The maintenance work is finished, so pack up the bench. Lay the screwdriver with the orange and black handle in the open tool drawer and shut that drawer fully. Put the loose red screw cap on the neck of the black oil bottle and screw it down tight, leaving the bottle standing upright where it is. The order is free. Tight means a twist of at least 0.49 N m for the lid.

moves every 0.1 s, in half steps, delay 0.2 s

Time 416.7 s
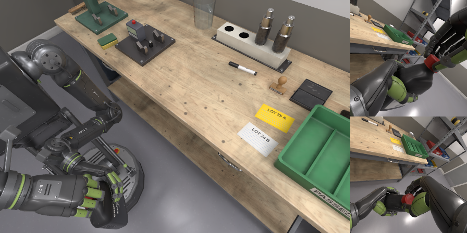C558 R437620272500600500600500494028t515525624i522565625m504571625r488563622l473565609e349569229 L437647270533533412406502466052t513494625i520428625m504427626r487426622l472427610e412675365

R502498501500572500500
R502496501500572500500
R500496500500568500500
R501498498500562500500e536480548
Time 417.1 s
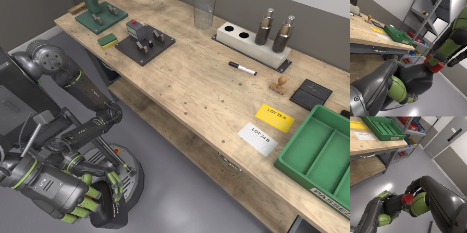C558 R438620272500600500586500450028t515525624i522565625m504571625r488563622l473565609e354563236 L437647270533533412406502466052t513494624i520428625m503427625r487427622l472427610e412675365

R501498498500552500500
R498498499500544500500
R496498499500536500500
R496496499499528502500 Lt506464494m501510497l500502500
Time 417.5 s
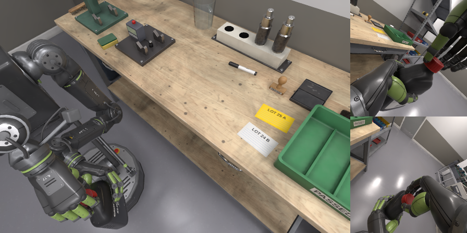C558 R439620272501600501557500418028t515525624i522565625m504571625r488563622l473565609e361559246 L437647271533533412406502466051t514494624i520428625m503427625r487427622l472427610e412675365

R497496501499520502500
hold
hold
hold
